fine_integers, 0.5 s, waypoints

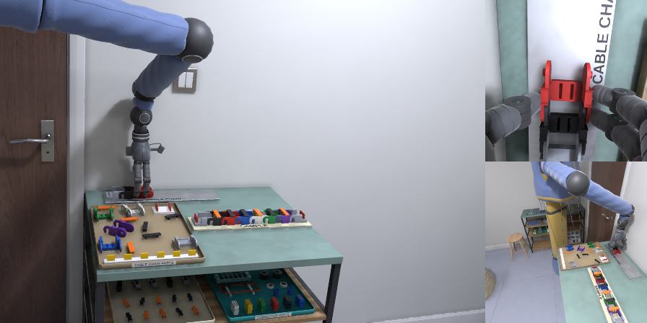R 760 -160 41, 1 -1 -100, -64 -77 0, 52, tips 0 -38 176, 15 37 178, -15 37 177. Base. Camera -618 -1371 717, 83 48 -29, 52 -85 10
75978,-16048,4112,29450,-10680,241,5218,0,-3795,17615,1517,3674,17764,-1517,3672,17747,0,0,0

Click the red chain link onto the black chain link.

76024,-16123,3383,29430,-10656,258,3746,0,-3203,17507,1517,3241,17728,-1517,3235,17712,-4,-2,0
